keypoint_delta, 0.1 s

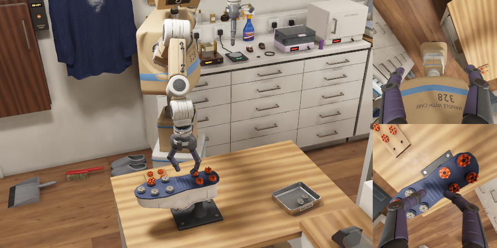R -41 865 1194, 0 100 -1, 94 0 -35, 35, tips 0 -26 146, 0 26 146. L 186 611 1838, 0 100 0, -14 0 -99, 126, tips 0 75 146, 0 -74 147. Base. Camera 1880, -2 50 87, 100 4 0

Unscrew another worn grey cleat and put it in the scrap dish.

R478500500506500502496500501t500500500i500500500 L500500500499500500500500499
